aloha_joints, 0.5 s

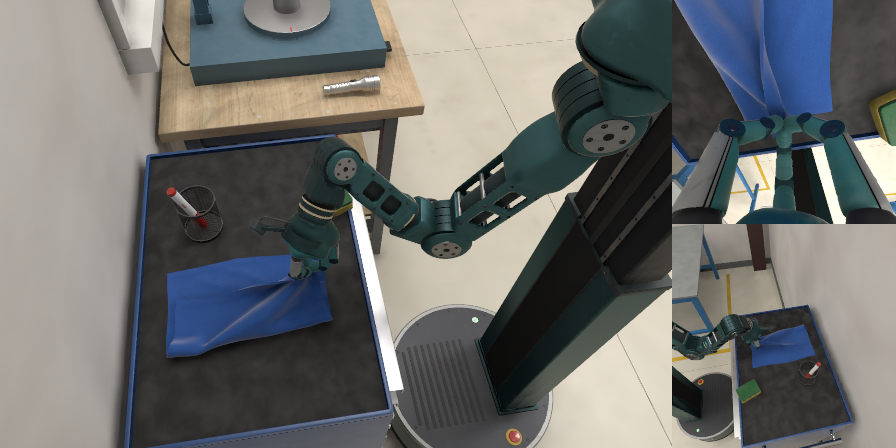R joints 13 20 118 37 -109 139, 481 -27 87, 5 0 -100, -66 -75 -3, 0, tips 0 -10 150, 7 4 149, -4 2 147. Torso joints 779. Camera 508 458 927, -9 -56 -82, -99 15 0
[0.229, 0.352, 2.054, 0.652, -1.897, 2.433, 0.00, 0.000, -0.010, 0.150, 0.007, 0.004, 0.149, -0.004, 0.002, 0.147, 0.779]

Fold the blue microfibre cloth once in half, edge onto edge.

[0.319, 0.262, 1.974, 0.656, -1.852, 2.293, 0.15, 0.000, 0.013, 0.134, -0.019, -0.011, 0.126, 0.019, -0.011, 0.127, 0.779]
